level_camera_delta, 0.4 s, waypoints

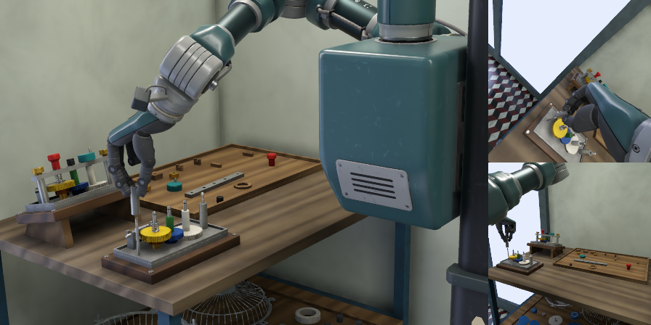R -182 378 1214, 0 100 4, -88 -2 48, 5, tips 15 36 125, 23 57 125, 6 56 126, -10 42 59, -21 41 53. Camera 518, -1 27 96, 100 3 0

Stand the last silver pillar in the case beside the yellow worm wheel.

R500503498505500500495t500506498i500497499m500496498r500500500l500500500
